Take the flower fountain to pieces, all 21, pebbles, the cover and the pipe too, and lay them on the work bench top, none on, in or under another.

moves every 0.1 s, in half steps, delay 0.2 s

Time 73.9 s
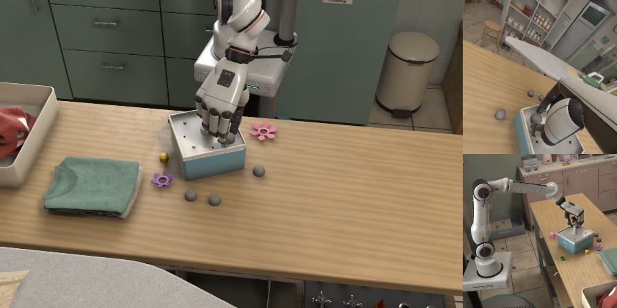C546 R498748505500600500453500412013t521542676i521591678m509562606r486557594l469555585e502657637

Rt502525492m500500495r500500496l501501496
Rr500500496
Rm500500496r500500496l501501497
Rm500500496r500501496l500501497
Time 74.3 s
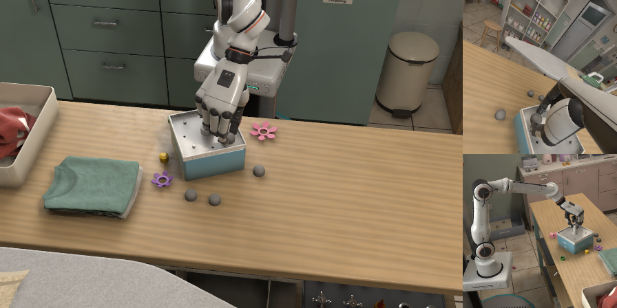C546 R498748505500600500453500412011t522543676i522589678m509562599r486557588l470557580e502657637

R500504504500500500500
R500504506494500504500m500500496r500501496l500501497
R501502508487500507500m500500496r499501496l500501497
R501502508483500509500
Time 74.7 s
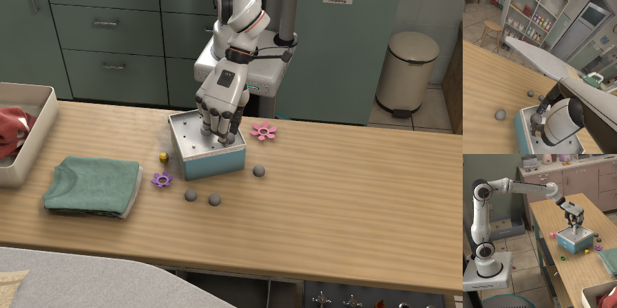C546 R498748505499600499453499412011t522543676i522589678m510562595r486558584l470558576e502657637

R501500508481500511500m500501497r499502498l500501498
R501500508481500511500
R501502508483500509500
R498500504496500504500m499501499r500502499
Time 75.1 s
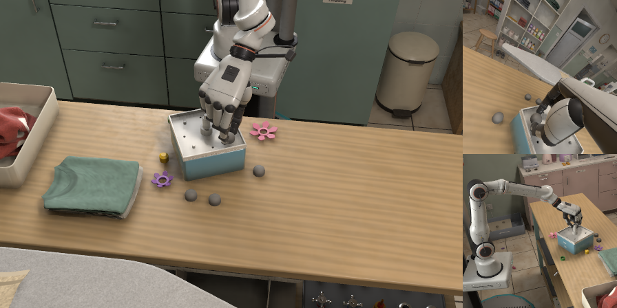C546 R498747506493599487454485413011t522544676i522589678m510563590r486559580l469560573e503656643

R496498498508500497500
R496494496513500493500
R498488498513500493500
R498478500t501517495i503480493
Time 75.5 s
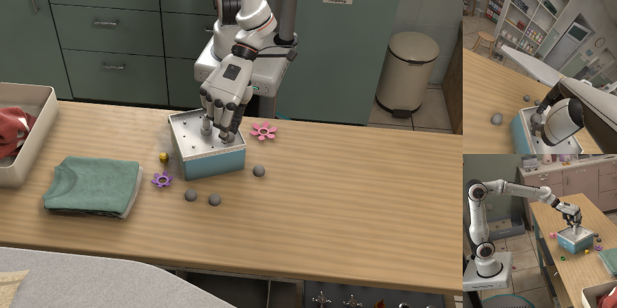C546 R498747506492599486454484413011t522544676i522589678m509564589r486561579l469560572e503656644

R498476502502500498500t501509498i502487497m500500499r500501499l500500499
R500484502i502488497
hold
R500498502m500500501r499500500l501500500
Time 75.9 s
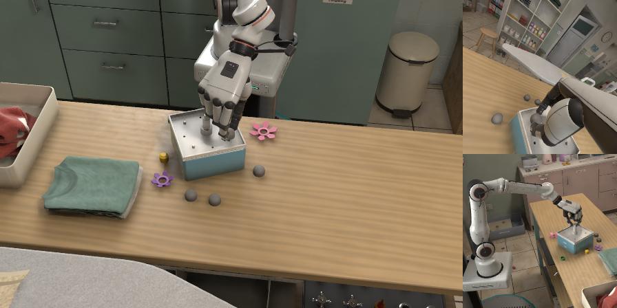C546 R498743506495599491454490412013t521543676i522589678m509564588r486562579l469560572e503656643

hold
R498494502t501510498i501490497
R498478500t501508498i501491497
R500460496500498500500t501507498i501493498
R505454484502492500500t501506498i501494498
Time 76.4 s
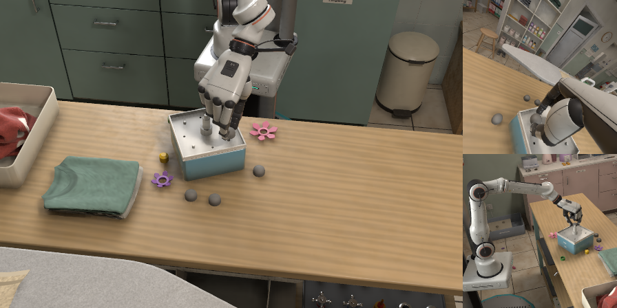C546 R498743506495599491454490412013t521542676i522589678m509564589r485562579l469560572e503656643

R508464471504488498500i501495499l500499501
R511490457504484498500t500505499m500500501r500499501l501499501
R514516449504480498500m500499502r500499502l501499502
R514534449504480498500i500493498
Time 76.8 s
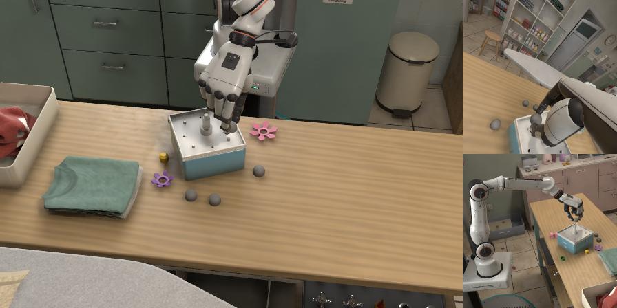C546 R499734502496600492458491410014t522542676i522589678m509564589r485562579l468560572e503656641

R514548451504480498500t501507499m500500501r500501500l501500500
R514566451502480496500t501508498i501492498m500501499
R514582451502480496500t501509498i501491498r500500498
R513588455502482496500t501510498i502490498r500500499l500501499
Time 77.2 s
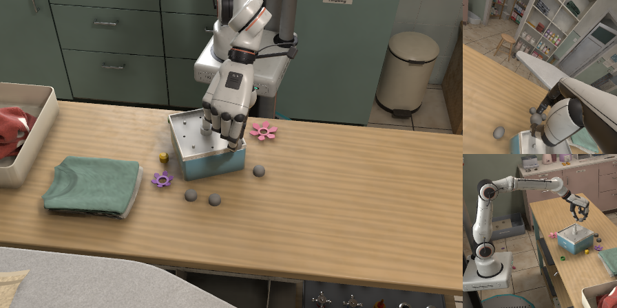C546 R502741491497600497472496404013t521542676i522589678m509563590r485561581l469559573e503659628

R511584457502484498500i502489497
R508568467500486498500t501511498i502488497
R506550478498490498500
R503536488
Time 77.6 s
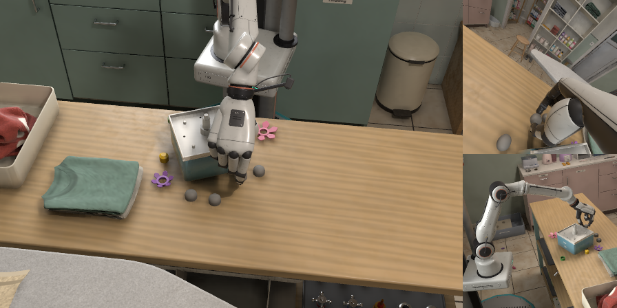C546 R506759480499600501486500401013t522542676i522589678m509564589r486561580l468559572e503666613

R500528498t501509498i501491498
R500514502t500503499i500497499
Rt500499500i500501500
Rt500499500
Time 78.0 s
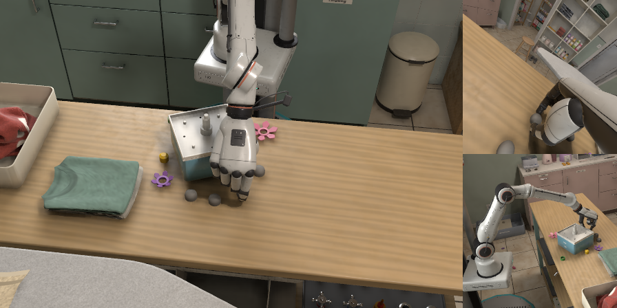C546 R507768477499600501491501400013t522542677i522589678m509564589r486561580l468560572e503669608

Rt500498500i500502500
Rt500498500i500502500
R498500502t500494500i500507500m500499502r500499502l500499502
Ri499507500m500501505r500500505
Ri499508500m500500507r500499506l501497507
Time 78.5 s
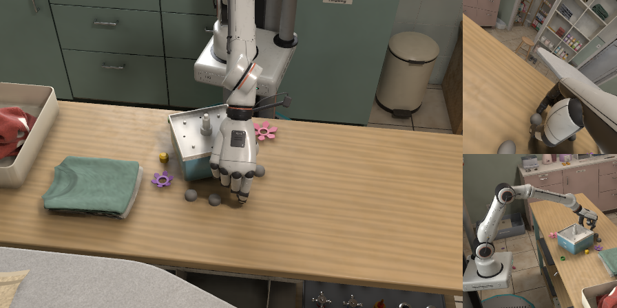C546 R507769477500600500490500400017t521539677i522591678m509564589r486561580l468560572e503669608

Ri499505500m500500507r500499504l502496506
Ri499504500m500498510r500496506l502498507
Rm500498506r500498506l501499506
Ri499501500m500498505r500498506l500501504
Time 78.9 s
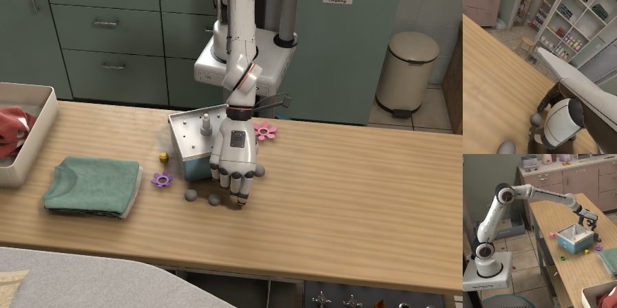C546 R507769477500600500490500400025t521535677i522599678m509564596r486560586l469556578e502669608

Rt500501500m500500503r500500504l500500503
Rt501505499i501495499m500500501r500500501l501500500
R500494504t500507499i501493499m500501498r500500498l501500498
R500474504t500504499i501495499m499501499r500500498l501500498
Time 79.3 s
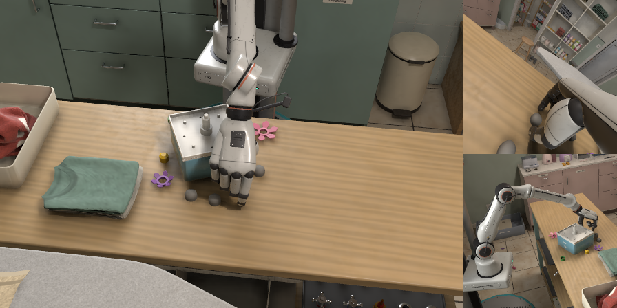C546 R507769477500600500490500400025t521535677i521601678m509561604r486557593l469556584e502669608

R498448504500498498500t500498500i500500501m499500501r500500501l501500500
R489426513500494496500t500494501i500503501m500500503l500500502
R478420527501492492500i499503501r500500502
R471414536501490490500
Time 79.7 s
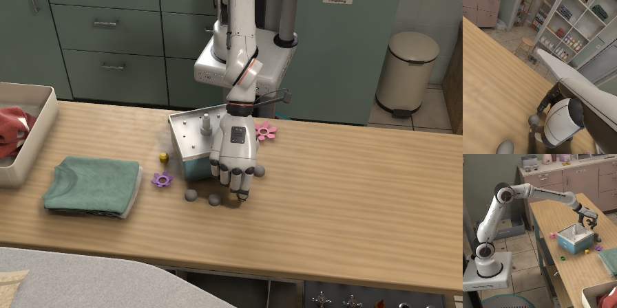C546 R507764477500600500491500400018t521539676i522596677m509562603r486557591l470555583e502668610

R469418542503488488500
R462428551503484486500t500499500
R456446559503482482500
R447450570506480478500
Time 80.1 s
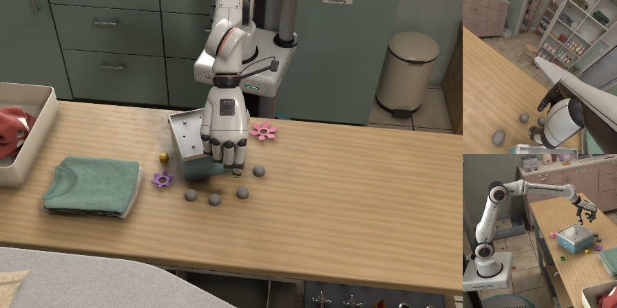C546 R502747484506600500498500400025t521534677i521599678m509562605r486557593l470555585e499663619

R445446574506478478500
R449454571504478478500
R453468563503480480500
R454484561505480482500
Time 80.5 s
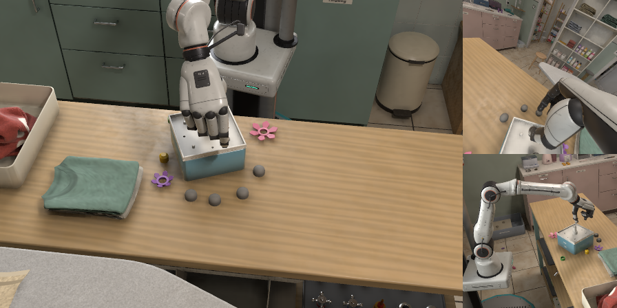C546 R492735498519598504513501401026t521534677i521599678m509562605r486557593l470555585e495660628

R458494557505482482500
R473500538505488488500
R491500515
R500500504
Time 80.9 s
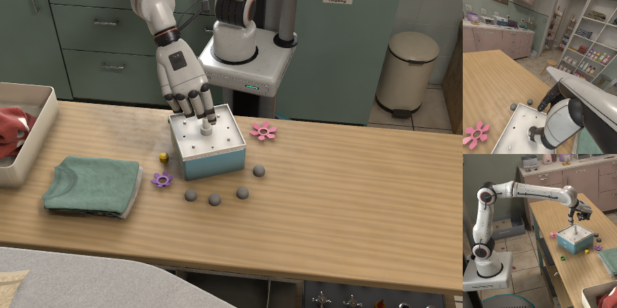C546 R483730511531595508528499404026t521534677i521599678m509562605r486557593l470555585e491659631

hold
hold
hold
hold
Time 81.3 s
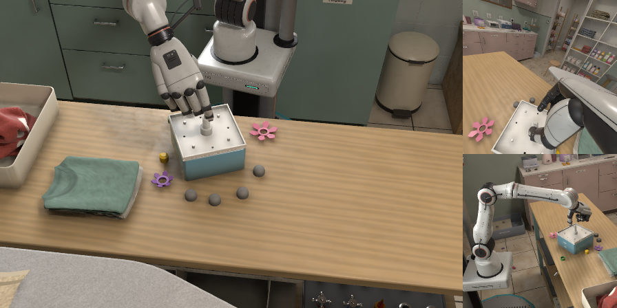C546 R482730513532594510529500404026t521534677i521599678m509562605r486557593l470555585e490660630

R500522504
R500548506
R500562506
R500560504t500503500i500496500
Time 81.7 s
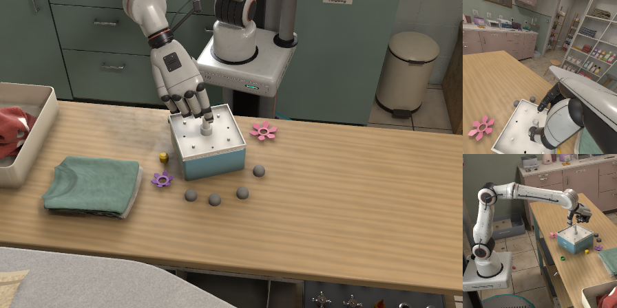C546 R482734513532594510530500404026t521534677i521599678m509562605r486557593l470555585e490660630

R500548504t500505500i500494500
R500534502t500505500i500494500
R500518502t500505500i500493500
Rt500504500i500493500
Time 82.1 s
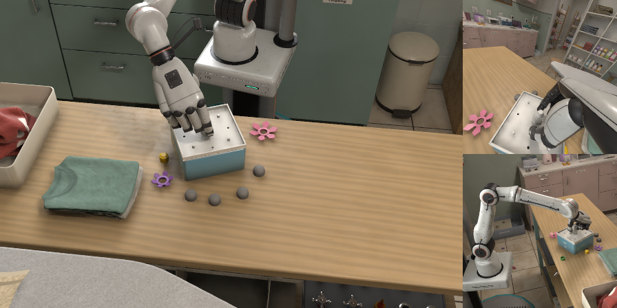C546 R482746513532594511530501404020t521537677i521595678m509562605r486557593l470555585e489660628

R500498504t500504500i501493500
R500500504t500504500i500499499
Rt501508498i502488497m500500499r500500499l501500499
Rt501518495i503478493m500500495r500500496l501500496
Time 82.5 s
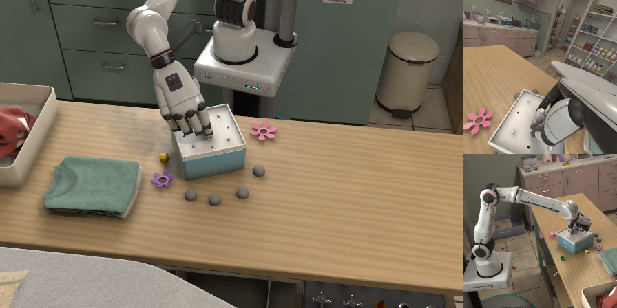C546 R482747513532594510529500404014t522541677i522591679m509562605r486557593l470555585e488661628

Rt502526491i505470489
Rm500500495r500500496l501501496
R500494504t502526491i505470489m500500496r500500496l501501496
R500470504i504471490m500500496r500500496
R500440502m500500496r500501496l500501497
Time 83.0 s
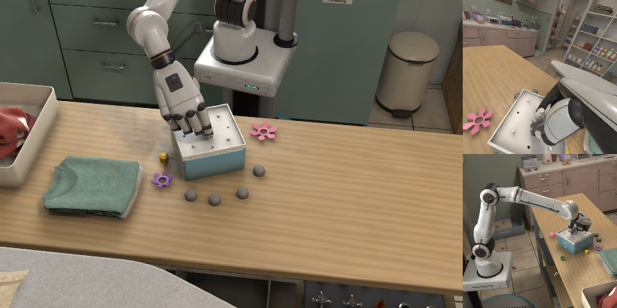C546 R482748513532594510529500404011t522543676i523589678m509562600r486557589l470556581e488661628

R498410502m500500496r500501496l500501497
R500398502m500500496r499501496l500501497
R506404500m500500496r499501496l500501497
R516424501m500501496l500501497
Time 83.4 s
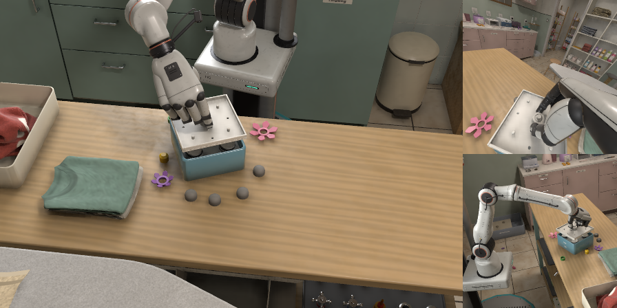C546 R482737513532594510529500404011t521543676i522589678m510562595r486558584l470557576e489660630

R530452500500502498500
R546472501500504498500m500501498r500502499l500501499
R564496503500506500500
R580512504500506500500
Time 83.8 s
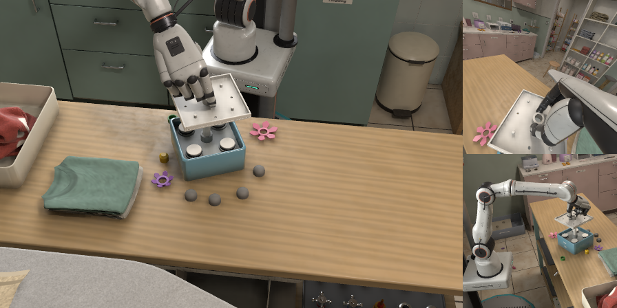C546 R486721513533594510529500404012t521543676i522588678m510563590r486558580l469559573e491659633

R594522503500506500500t503527492r499502499
R602524501498508500500
R604526501498510500500
R608528504498510500500
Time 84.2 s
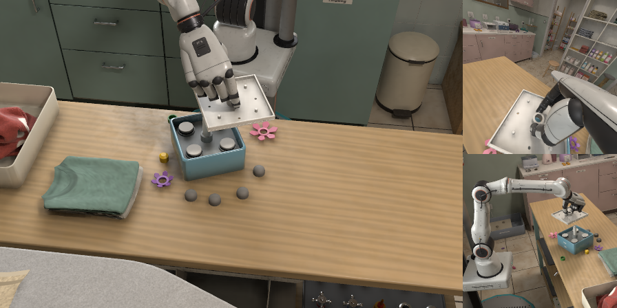C546 R503723513533594509524501403012t521543676i522588678m510564589r486560580l469559572e496657638

R606532504498510500500
R602534503498508500500
R604534503498508498500
R604532501498510498500
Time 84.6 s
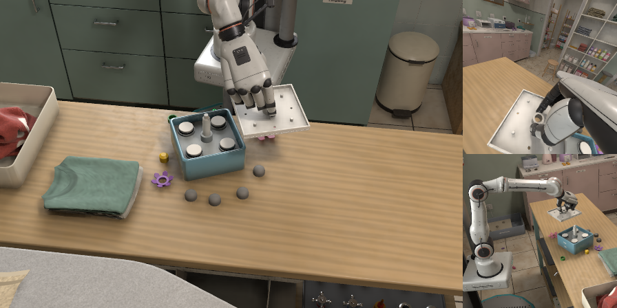C546 R525729513533594507517501402012t521543676i522588678m510564589r485561579l469559572e500656643

R602532501498510500500
R602534501498508500500
R604534501498508498500
R606534502498510498500
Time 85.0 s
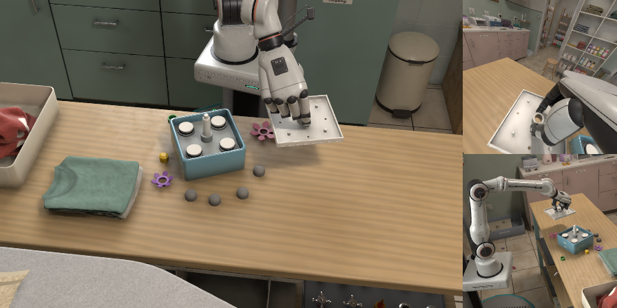C546 R548737513533594505511501401012t521543676i522588678m510564589r485561579l469559572e503656642

R606534504498510498500
R604534501498508500500
R602532501498508500500
R604532501498508498500
